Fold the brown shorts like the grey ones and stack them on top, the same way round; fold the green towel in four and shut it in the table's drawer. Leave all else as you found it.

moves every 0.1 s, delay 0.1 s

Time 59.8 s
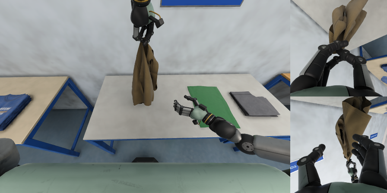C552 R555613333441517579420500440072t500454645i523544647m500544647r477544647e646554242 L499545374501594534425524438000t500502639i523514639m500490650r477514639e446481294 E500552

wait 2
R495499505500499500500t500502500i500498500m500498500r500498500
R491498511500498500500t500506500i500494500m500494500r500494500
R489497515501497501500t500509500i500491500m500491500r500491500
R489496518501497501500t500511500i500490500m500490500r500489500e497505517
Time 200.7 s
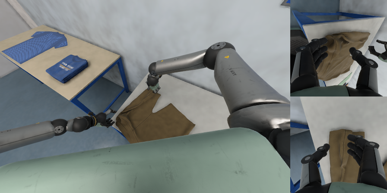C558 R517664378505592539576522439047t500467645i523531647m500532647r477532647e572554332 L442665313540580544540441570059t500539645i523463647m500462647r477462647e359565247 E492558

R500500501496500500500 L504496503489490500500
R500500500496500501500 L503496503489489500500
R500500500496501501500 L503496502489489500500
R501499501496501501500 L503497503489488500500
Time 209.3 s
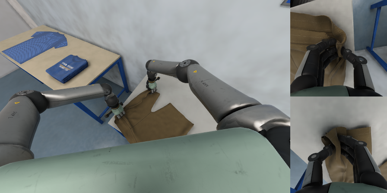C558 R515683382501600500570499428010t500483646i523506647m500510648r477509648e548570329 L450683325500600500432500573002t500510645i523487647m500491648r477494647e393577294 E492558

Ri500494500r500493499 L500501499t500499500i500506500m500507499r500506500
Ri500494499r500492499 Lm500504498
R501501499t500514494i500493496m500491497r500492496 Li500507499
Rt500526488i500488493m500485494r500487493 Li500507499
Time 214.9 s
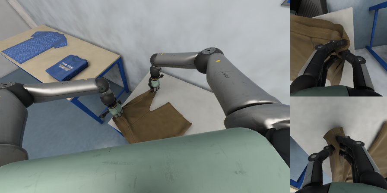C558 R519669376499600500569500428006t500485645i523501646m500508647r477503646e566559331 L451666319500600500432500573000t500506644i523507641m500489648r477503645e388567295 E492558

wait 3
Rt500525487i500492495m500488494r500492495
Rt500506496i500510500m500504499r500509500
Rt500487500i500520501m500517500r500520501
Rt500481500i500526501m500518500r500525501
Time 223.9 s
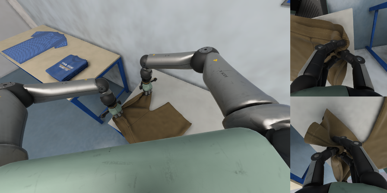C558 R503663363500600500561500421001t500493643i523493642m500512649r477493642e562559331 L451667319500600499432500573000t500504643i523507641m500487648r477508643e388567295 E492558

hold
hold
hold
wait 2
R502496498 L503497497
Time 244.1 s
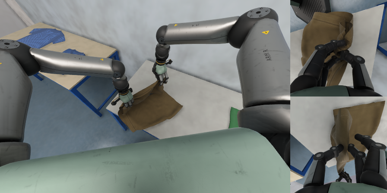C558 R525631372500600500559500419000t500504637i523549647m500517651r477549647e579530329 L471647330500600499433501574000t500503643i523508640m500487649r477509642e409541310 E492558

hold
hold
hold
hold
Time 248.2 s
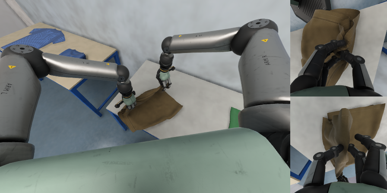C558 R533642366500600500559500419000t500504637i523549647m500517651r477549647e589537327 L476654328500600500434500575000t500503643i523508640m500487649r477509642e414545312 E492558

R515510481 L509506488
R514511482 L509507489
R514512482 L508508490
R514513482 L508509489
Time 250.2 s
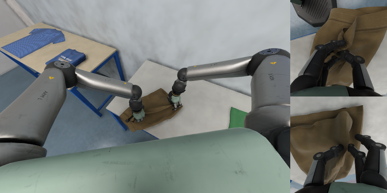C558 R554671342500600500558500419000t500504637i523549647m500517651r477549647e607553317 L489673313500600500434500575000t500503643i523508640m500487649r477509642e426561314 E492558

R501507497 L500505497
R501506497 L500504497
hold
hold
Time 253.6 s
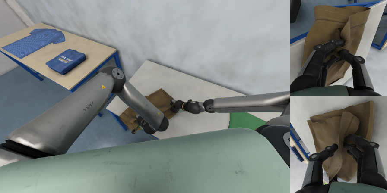C558 R555672339469582548548557433036t500473645i523530646m500527645r477529647e633561287 L489672311470584545445446563008t500508643i523491646m500483648r477494646e471563310 E492558

Rt500490500i500510500m500510502r500511500 Lt500533500i500476500m500476498r500473500
Rt500498501i500512501m500508503r500512500 Li500484498r500484498
Rt500498501i500511500m500507502r500511500 Li500492498
Ri500507500 Lr500495499
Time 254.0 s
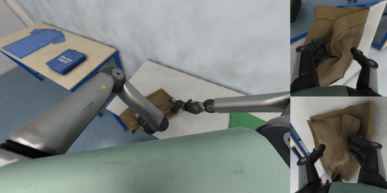C558 R555672339468582548548557434070t500454645i523541647m500543646r477541647e633561287 L490672311470584545445446563074t500546645i523457647m500454646r477457647e471563310 E492558

Rt500498500
Li500499500
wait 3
R499498499
hold
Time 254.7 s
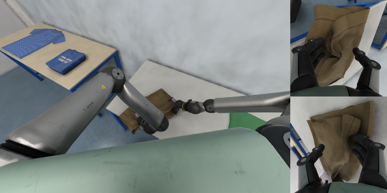C558 R555672339468582548548557434076t500452645i523546647m500546647r477546647e633561287 L490672311470584545445446563077t500548645i523454646m500454646r477454647e471563310 E492558

L499499499
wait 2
R500498499 L499498499
hold
R499498499
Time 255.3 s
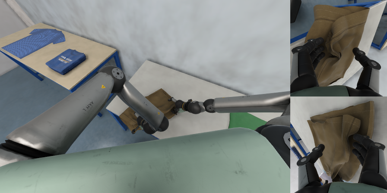C558 R555672339468582548548557434076t500452645i523546647m500546647r477546647e633561286 L489672311470584545445446563077t500548645i523454646m500454646r477454647e471562310 E492558

R499498498
R500497497 L500498497498500498500
R502496495 L502496495496500497500
R504494492 L503495494495500496500
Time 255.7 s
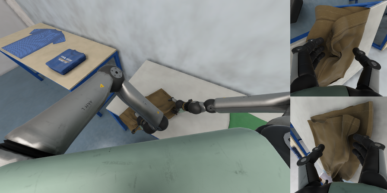C558 R556671338468582548548557434076t500452645i523546647m500546647r477546647e634560285 L490671310471586543444449565077t500548645i523454646m500454646r477454647e468561311 E492558

R506493489 L505494491494500496500
R507491487 L506492490494501496500
R507490487 L506492490495501496500
R507490488 L505491490495500496500
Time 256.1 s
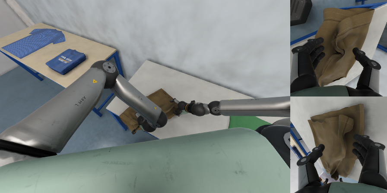C558 R559667333468582548548557434076t500452645i523546647m500546647r477546647e638558279 L493669306477591536442458569077t500548645i523454646m500454646r477454647e464559313 E492558

R506489490499500499500 L503490492494500496500
R504487492495499497500 L502488495493500496500
R503485494492499495500 L501485496492500495500
R502482496491500494500 L500482497491500494500e478477505
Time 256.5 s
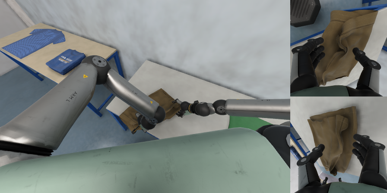C558 R561662330471586542551551431076t500452645i523546647m500546647r477546647e640554275 L494663304483595526439469573077t500548645i523454646m500454646r477454647e455554316 E492558

R502480496491500494500 L500479497491500494500e479470505
R503478496491500494500 L500476497492500494500e476475504
R503478496491500494500 L500475498492500494500e473481502
R502486498495500495500 L499485499
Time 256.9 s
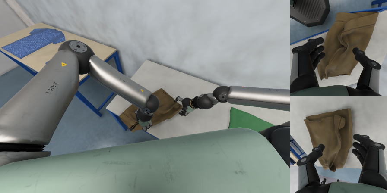C558 R563654328479593530555537425076t500452645i523546647m500546647r477546647e639551277 L495654303491599513437484576077t500548645i523454646m500454646r477454647e445543317 E492558

R500495499498500498500 L499495499498500499500
hold
R500499499
L497500499
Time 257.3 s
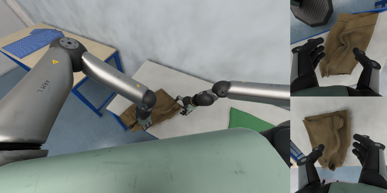C558 R564653328480594529555535424076t500452645i523546647m500546647r477546647e639551278 L495653302492599512437486576077t500548645i523454646m500454646r477454647e444543317 E492558

R498498499499500498500 L487499498500499499500
R497496500497499497500 L476497497499499499500
R495495502496498497500 L467496498498499499500
R496495502495498496500 L461496497498499498500
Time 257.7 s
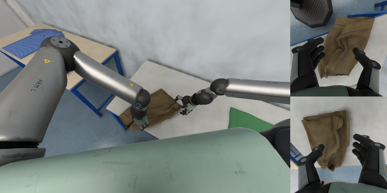C558 R563652329483595525557530424076t500452645i523546647m500546647r477546647e637550283 L486652302493599510436488576077t500548645i523454646m500454646r477454647e433541317 E492558

R497495502494498495500 L457495497498499498500
R498494502494498495500 L453495497498499498500e445490486
R497494502494497495500 L451495496498499498500e445488481
R497494502493497495500 L450494496498499499500e441492475
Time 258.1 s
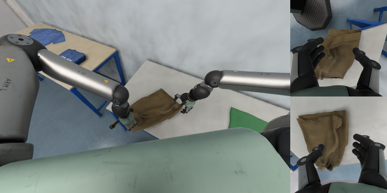C558 R562650329489598515562519424076t500452645i523546647m500546647r477546647e632548291 L466650301496600507434493575077t500548645i523454646m500454646r477454647e410537311 E492558

R497494502493498495500 L451494496497499499500e442492470
R497494502494498494500 L453495496497499498500e444500464
R497494502495497495500 L456495496498498498500e445506459
R497495501495498496500 L459496496498498499500e454505460
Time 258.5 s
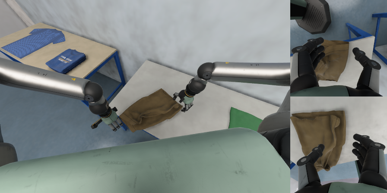C558 R562647331496600506566507425076t500452645i523546647m500546647r477546647e627546300 L446647299499600503433498574077t500548645i523454646m500454646r477454647e384537295 E492558

R498496501496498496500 L466496497498499499500e465507464
R499496501496498497500 L473497498e474509470
L485499498e487506484
Le497502496
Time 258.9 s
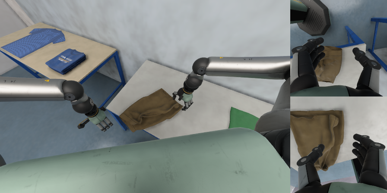C558 R562646331500600500568500427076t500452645i523546647m500546647r477546647e624545305 L435646299500600501432500573077t500548645i523454646m500454646r477454647e373539282 E492558

L500499499
hold
hold
L500500499
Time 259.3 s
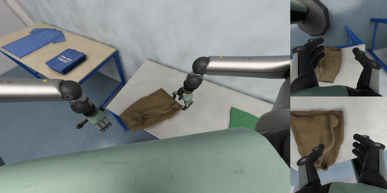C558 R561645331500600500568500427076t500452645i523546647m500546647r477546647e623545304 L434645299500600501432500573077t500548645i523454646m500454646r477454647e372539282 E492558

R500500500t500504500i500497500m500497500r500497500 L506500500500499500500t500496500i500504500m500504500r500503500
R501501502t500507500i500493500m500494500r500494500 L517500502500498500500t500493500i500507500m500508500r500507500
R503502505500501500500t500510500i500490500m500491500r500490500 L526500504500497500500t500490500i500510500m500511500r500510500
R505503506t500506500i500495500m500494500r500494500 L531501504499495500500t500499500i500501500m500501500r500501500
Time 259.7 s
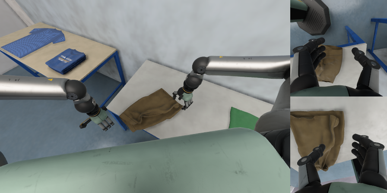C558 R562646333500600500567500426067t500457645i523540647m500541647r477541647e623545305 L441646300500600501430500571065t500543645i523459646m500460646r477459647e378539289 E492558

R504504507t500508499i500496499m500496499r500496499 L534502505500495500500t500491500i500505500m500504500r500504500
R504505507t500501500i500499500m500499500r500499500 L536502504500495500500t500499500i500501500m500501500r500501500
R504505507500501500500t500503500i500496500m500496500r500496500 L538503504500494499500t500495500i500505500m500505500r500505500
R504507507t500507500m500496500r500496500 L537505505500494499500t500498500i500501500m500501500r500501500e537507526
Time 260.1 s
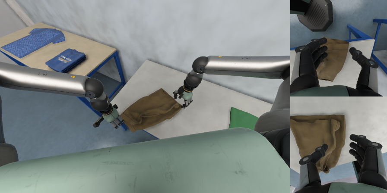C558 R564648336500600500567500426058t500462645i523537646m500537647r477537647e623546305 L457647302500600500424500565058t500539645i523463647m500463646r477462647e392542301 E492558

R503508507t500518497i500491499m500490499r500491499 L537507505500493500500t500485497i500507499m500507499r500507499e538507524
R503509508501501499500t500501500i500499500m500498500r500498500 L535508504500493500500t500499500i500501500m500501500r500501500e536508521
R503511507 L532509504500493500500t500497500i500502500m500502500r500503500
R503511505500501500500t500493501 L529509504500493499500t500504501
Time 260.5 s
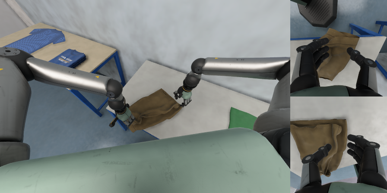C558 R565654340501600500566500425046t500469644i523533646m500532647r477532646e621548306 L472652305499600500418500557049t500533644i523466646m500466646r477466647e408546310 E492558

R503510505 L526509503500494499500r500501500
R502510505 L521510503500494500500
R501511504 L518511502500494500500
R501513503 L516513502501494499500
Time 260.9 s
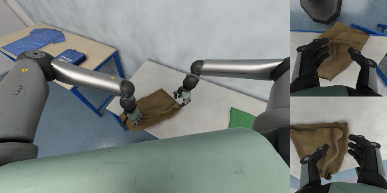C558 R567659343500600500565500424050t500465645i523534646m500533647r477533647e620550307 L482656306499600499413500549051t500535645i523466646m500466646r477466647e418551314 E492558

R501512502 L513514501501494499500
R501512502 L509514501500495500500
R500511502 L507513501500496500500
R500510501 L505511500500496500500
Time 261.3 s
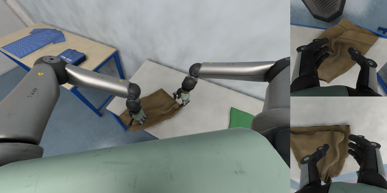C558 R567665344500600500565500424050t500465645i523534646m500533647r477533647e618553308 L487663307500600499409500542051t500535645i523466646m500466646r477466647e423557314 E492558

R499507500 L503508499
hold
hold
hold
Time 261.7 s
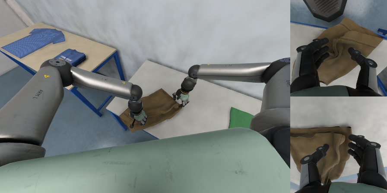C558 R567667344500600500565500424050t500465645i523534646m500533647r477533647e618554308 L488665307500600499408500540051t500535645i523466646m500466646r477466647e424559314 E492558

hold
hold
R499498499
hold
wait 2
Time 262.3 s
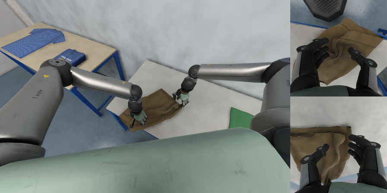C558 R567667344500600500565500424050t500465645i523534646m500533647r477533647e618554309 L488665308500600499408500540051t500535645i523466646m500466646r477466647e424558314 E492558

R499504499500501500500 L499505499
R499509499 L500510499
R499512498 L500514498501499499500
R499514498 L499516498
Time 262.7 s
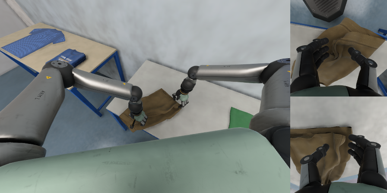C558 R567670344500600500565500424050t500465645i523534646m500533647r477533647e617556309 L489669307500600500408500539051t500535645i523466646m500466646r477466647e425561314 E492558

R499515498 L499518498e504508499
R499515498 L499518499e505508499
R500513499 L500514499e503510498
R500510498 L500511498
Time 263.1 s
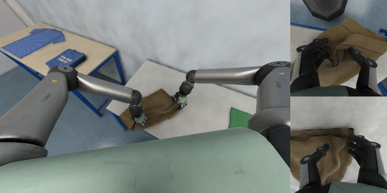C558 R567677344500600500565500424050t500465645i523534646m500533647r477533647e615559310 L488676307500600500408500539051t500535645i523466646m500466646r477466647e426564313 E492558

R499505498 L499506498
hold
hold
hold
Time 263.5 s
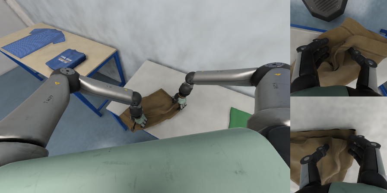C558 R567679344500600500565500424050t500465645i523534646m500533647r477533647e615560310 L488679307500600500408500539051t500535645i523466646m500466646r477466647e426567313 E492558

Rt500503500i500497500m500496500r500496500 Lt500497500i500503500m500503500r500503500
Rt500505500i500495500m500495500r500495500 Lt500495500i500505500m500504500r500505500
Rm500495500r500495500 Lm500504500
Rt500505500i500495500m500495500r500495500 Lt500495500i500505500m500504500r500505500
Rt500505500i500495500m500495500r500495500 Lt500495500i500505500m500504500r500505500
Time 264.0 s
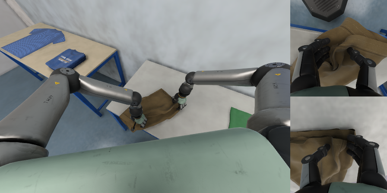C558 R567679344500600500565500424041t500469645i523529646m500528647r477528647e615560310 L488679307500600500408500539043t500531645i523471646m500470646r477471647e426567313 E492558

Rt500505500i500495500m500494500r500495500 Lt500495500m500504500r500505500
Rt500505500i500495500m500495500r500495500 Lt500495500i500505500m500504500r500505500
Rt500505500i500495500m500495500r500495500 Lt500495500i500504500m500504500r500505500
Rt500505500i500495500m500494500r500495500 Lt500495500i500504500m500504500r500505500
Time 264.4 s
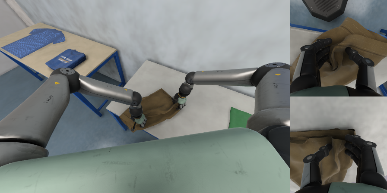C558 R567679344500600500565500424030t500475645i523523646m500522647r477522647e615560310 L488679307500600500408500539033t500526645i523476646m500475646r477477647e426567313 E492558

Rt500505500i500495500m500494500r500495500 Lt500495500i500504500m500504500r500505500
Rt500505500i500495500m500494500r500495500 Lt500496500i500504500m500504500r500505500
Rt500504500i500495500m500494500r500495500 Lt500496500i500504500m500504500r500505500
Rt500505500i500495500m500494500r500495500 Lt500496500i500504500m500504500r500505500
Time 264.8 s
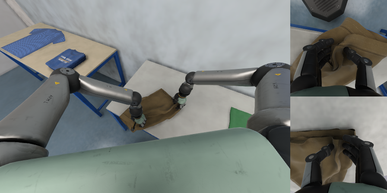C558 R567679344500600500565500424018t500480645i523518646m500516647r477517647e615560310 L488679307500600500408500539024t500521645i523481646m500479646r477482647e426567313 E492558

Ri500495500m500494500r500495500 Lt500496500i500504500m500504500r500505500
Rt500505500i500495500m500494500r500495500 Lt500496500i500504500m500504500r500505500
Rt500505500i500495500m500494500r500495500 Lt500495500i500504500m500504500r500505500
Ri500495500m500494499r500495500 Li500504500m500504500r500505500
